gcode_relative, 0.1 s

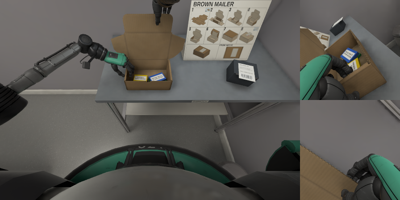R 596 -29 290, 35 1 -94, 94 1 35, 17, tips 15 30 124, 21 62 125, 4 63 125, -13 63 122, -28 64 109. L 512 127 59, 0 -24 -97, 0 97 -24, 26, tips 15 -27 124, 24 -67 125, 6 -68 125, -10 -40 66, -22 -40 59. Base. Head 0 57. Camera 91 0 515, 50 0 -87, 0 -100 0

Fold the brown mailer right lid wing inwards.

T1 G91 G1 X0.0 Y0.0 Z0.0 A0.0 B0.0 C0.0 S10.1
T1 M100 (thumb) 0.1 1.4 -0.1
T1 M100 (index) 0.0 -1.5 0.0
T1 M100 (middle) 0.0 -1.4 0.0
T1 M100 (ring) -0.1 -1.3 0.0
T1 M100 (little) 0.4 2.3 0.0
T2 G91 G1 X0.0 Y0.0 Z0.0 A0.0 B0.0 C0.0 S19.0
T2 M100 (thumb) 0.0 -0.9 0.0
T2 M100 (index) 0.0 1.2 0.0
T2 M100 (middle) 0.0 1.2 0.0
